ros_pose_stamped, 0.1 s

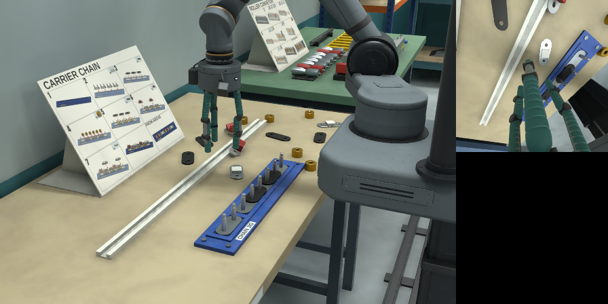R 464 -70 953, 0 1 -100, -30 -95 -1, 66. Base. Camera -92 1107 1471, 38 -84 -39, -91 -41 0
pose: {position: {x: 0.4635, y: -0.0696, z: 0.9527}, orientation: {x: -0.989, y: 0.151, z: -0.001, w: 0.004}}
gripper: {position: 0.0655}
base: {forward: 0.0000, left: 0.0000, turn_left: 0.000}

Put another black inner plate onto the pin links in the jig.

pose: {position: {x: 0.5068, y: -0.0950, z: 0.9437}, orientation: {x: -0.993, y: 0.120, z: -0.003, w: 0.000}}
